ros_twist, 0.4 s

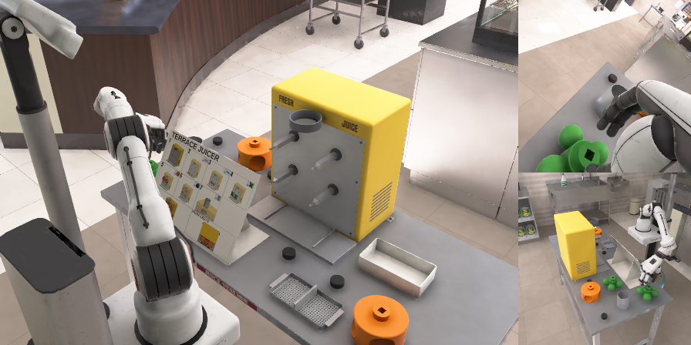R 496 692 140, 0 -1 -100, 99 11 0, 57, tips 21 28 177, 33 105 178, 9 106 178, -14 57 94, -31 56 85. Base. Camera -384 -728 1135, 59 58 -56, 69 -72 -1

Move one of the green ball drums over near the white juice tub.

twist: {linear: {x: -0.005, y: -0.001, z: -0.106}, angular: {x: 0.00, y: 0.00, z: 0.00}}
gripper: {position: 0.057}
thumb: {thumb_x: 0.000, thumb_y: 0.000, thumb_z: 0.000}
index: {index_x: 0.000, index_y: 0.000, index_z: 0.000}
middle: {middle_x: 0.000, middle_y: 0.000, middle_z: 0.000}
ring: {ring_x: 0.000, ring_y: 0.000, ring_z: 0.000}
little: {little_x: 0.000, little_y: 0.000, little_z: 0.000}
cmd_vel: {linear: {x: 0.000, y: 0.000}, angular: {z: 0.000}}
